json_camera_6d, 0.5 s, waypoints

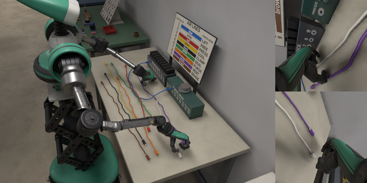R 224 308 1143, 17 97 14, 94 -20 27, 11, tips 18 29 106, 18 65 108, 7 43 74, -10 40 66, -21 39 60. L 76 -72 1699, -16 41 90, -94 21 -26, 33, tips 16 -14 111, 15 -81 112, 6 -43 74, -10 -40 66, -22 -40 59. Base. Camera 982, 0 -79 -61
{"right": {"position": [0.224, 0.308, 1.143], "rotation": [-0.297, -0.089, 0.951, 0.940, -0.204, 0.275], "gripper": 0.011, "thumb": [0.018, 0.029, 0.106], "index": [0.018, 0.065, 0.108], "middle": [0.007, 0.043, 0.074], "ring": [-0.010, 0.040, 0.066], "little": [-0.021, 0.039, 0.060]}, "left": {"position": [0.076, -0.072, 1.699], "rotation": [0.296, 0.889, -0.351, -0.941, 0.209, -0.265], "gripper": 0.033, "thumb": [0.016, -0.014, 0.111], "index": [0.015, -0.081, 0.112], "middle": [0.006, -0.043, 0.074], "ring": [-0.010, -0.040, 0.066], "little": [-0.022, -0.040, 0.059]}, "base": [0.000, 0.000, 0.000]}

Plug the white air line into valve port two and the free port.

{"right": {"position": [0.224, 0.308, 1.143], "rotation": [-0.297, -0.089, 0.951, 0.940, -0.204, 0.274], "gripper": 0.011, "thumb": [0.018, 0.028, 0.107], "index": [0.018, 0.066, 0.108], "middle": [0.007, 0.043, 0.074], "ring": [-0.010, 0.040, 0.065], "little": [-0.021, 0.039, 0.059]}, "left": {"position": [0.057, -0.117, 1.711], "rotation": [0.296, 0.889, -0.350, -0.941, 0.210, -0.264], "gripper": 0.017, "thumb": [0.017, -0.026, 0.106], "index": [0.017, -0.068, 0.107], "middle": [0.006, -0.044, 0.074], "ring": [-0.010, -0.040, 0.066], "little": [-0.022, -0.040, 0.059]}, "base": [0.000, 0.000, 0.000]}
